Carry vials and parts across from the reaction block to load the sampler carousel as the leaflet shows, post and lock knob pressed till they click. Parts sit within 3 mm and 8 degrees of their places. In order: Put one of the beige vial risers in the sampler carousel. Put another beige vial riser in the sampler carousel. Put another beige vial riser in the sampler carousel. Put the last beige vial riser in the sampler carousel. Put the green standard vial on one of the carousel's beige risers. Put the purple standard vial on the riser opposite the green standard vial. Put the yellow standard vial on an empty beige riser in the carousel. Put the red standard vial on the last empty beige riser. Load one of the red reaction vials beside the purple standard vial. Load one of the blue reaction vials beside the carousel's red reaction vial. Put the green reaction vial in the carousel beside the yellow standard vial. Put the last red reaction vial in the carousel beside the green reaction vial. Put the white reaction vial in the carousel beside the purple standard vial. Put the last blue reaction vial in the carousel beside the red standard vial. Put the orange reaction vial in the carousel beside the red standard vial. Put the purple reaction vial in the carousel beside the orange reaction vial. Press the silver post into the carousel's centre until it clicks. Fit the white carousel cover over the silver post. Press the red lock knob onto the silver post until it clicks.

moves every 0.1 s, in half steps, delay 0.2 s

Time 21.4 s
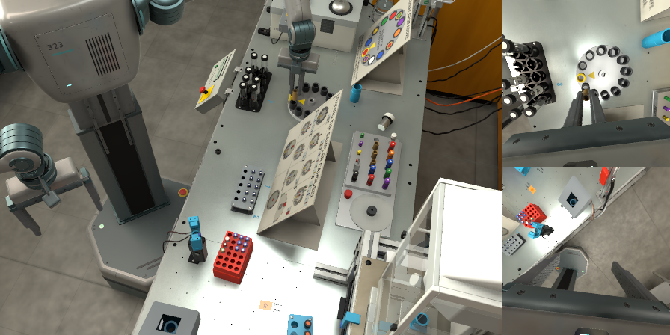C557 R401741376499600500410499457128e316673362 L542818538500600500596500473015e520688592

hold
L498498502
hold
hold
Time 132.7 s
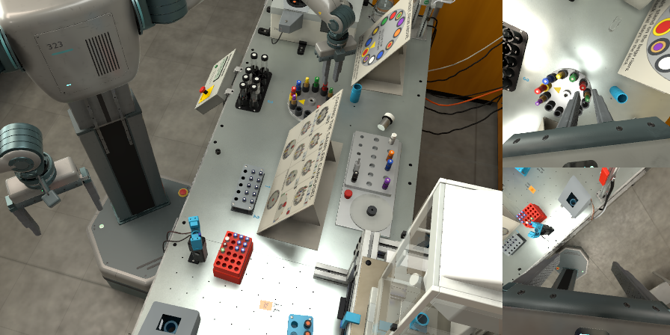C557 R400741377499600500410499457128e316674362 L575815550500600499596500528029e510722600

L598486388500534500500e612454386
L602490391500534498500e615434370
L602494391500534498500e613420354
L602496389500534498500e605428337
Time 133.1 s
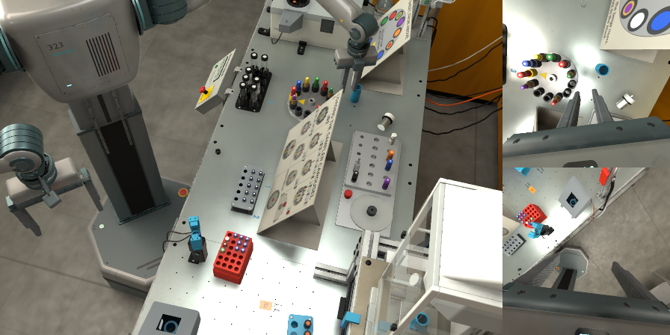C557 R401741376499600500410499457128e316674362 L589812533499600499599501512029e526718585

L600498384500534498500e594446325
Re506500499 L599502380498534498500e579476321
L597508382498532498500
L591520391498530498500
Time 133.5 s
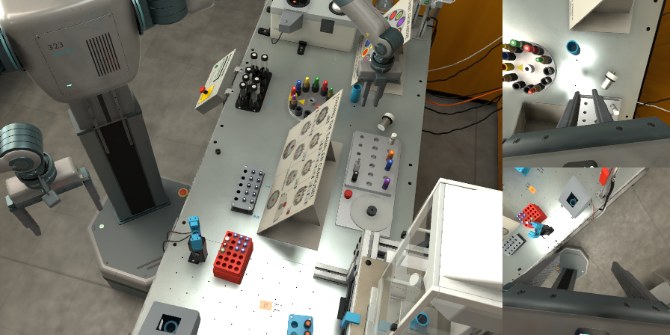C557 R400741376499600500410499457128e316674362 L605812517499600500600501494029e543707562

L573532405498526498500
L552536430500520498500
L530532458
L513526480500508498500
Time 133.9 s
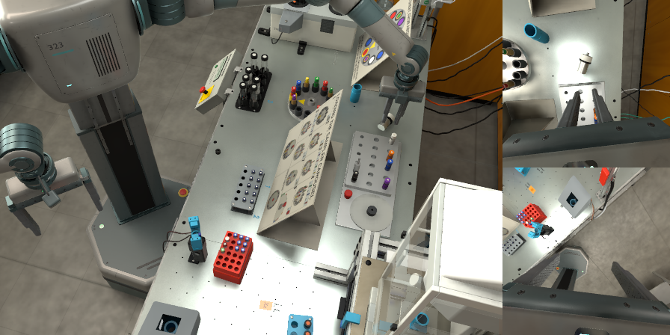C557 R400741376499600500410499457128e316673362 L619814500499600499597501478029e552708535

L503516494
hold
hold
hold
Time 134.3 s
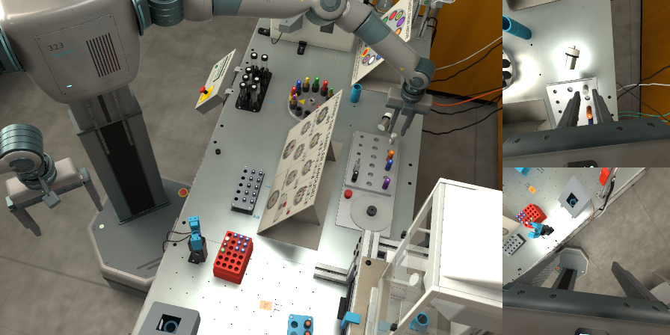C557 R400741376499600500410499457128e316673362 L623819494499600500596501472029e553713524

hold
L496508501
L494518501
L494526503
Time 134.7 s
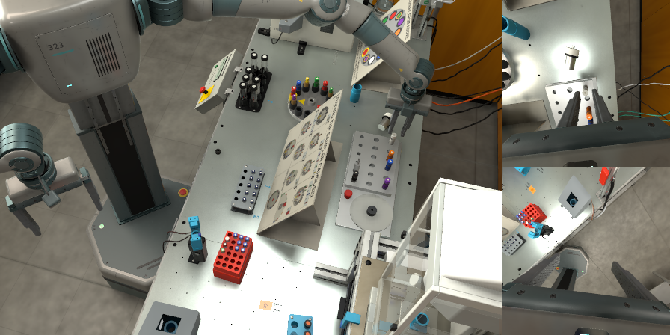C557 R400741376499600500410499457128e316673362 L624819494500600499596500472029e553713524

L494530503
L496524501
L496518499
L496508499
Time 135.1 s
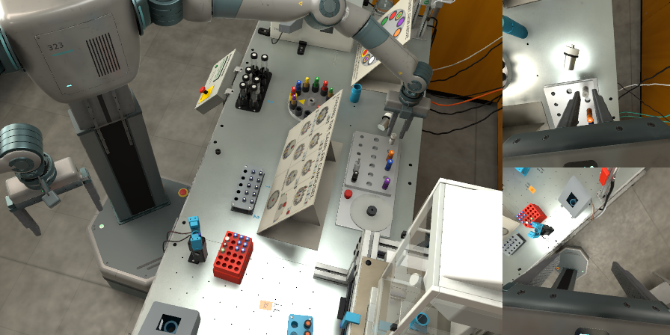C557 R400741376499600500410499457128e316673362 L623822494500600499596500472029e552716522

hold
L496498501
L496498501500500498471
hold
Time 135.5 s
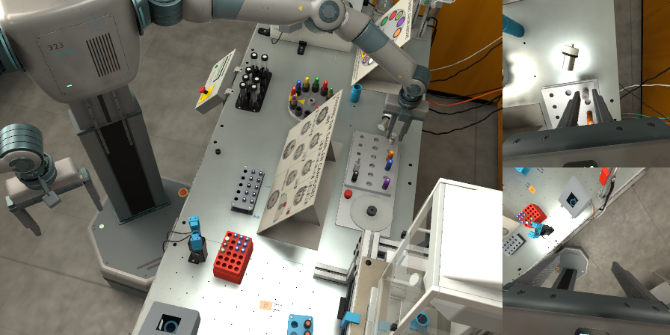C557 R400741376499600500410499457128e316673362 L623826494500600500596500472029e552718521

hold
hold
L498494502
L496480501
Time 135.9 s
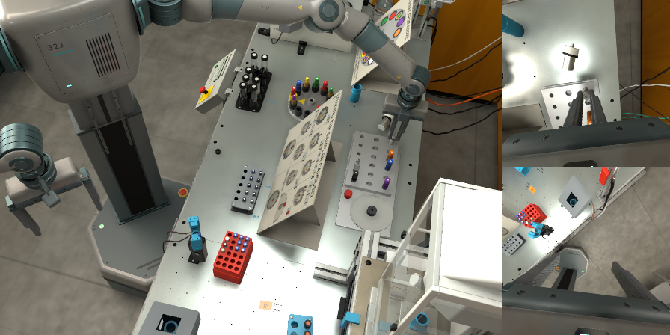C557 R400741376499600500410499457128e316673362 L623826495500600500596500472015e552718521

L496462501
L492436503
L483412506498500500500
L460394515
L434386527
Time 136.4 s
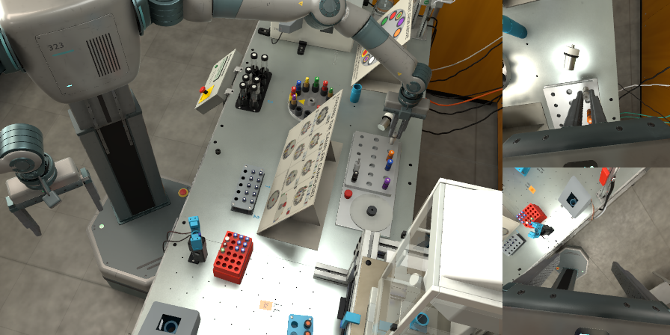C557 R401741376499600500410499457128e316673362 L623822495500600500596500472015e553714524

L404398541
L380418554
L362442562
L354462565
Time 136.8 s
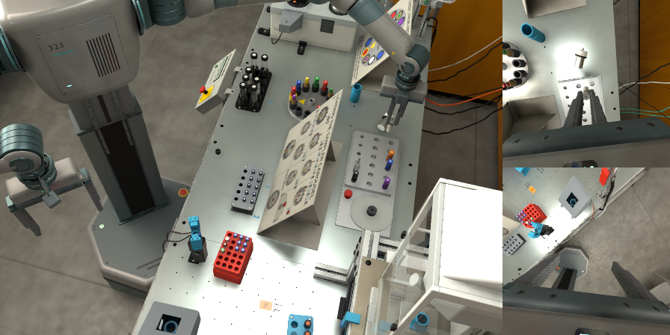C557 R400741376499600500410499457128e316673362 L616806498501600499596499472015e550704543

L352478567
L349488568
L351494569e422514613
L354496567e421512602
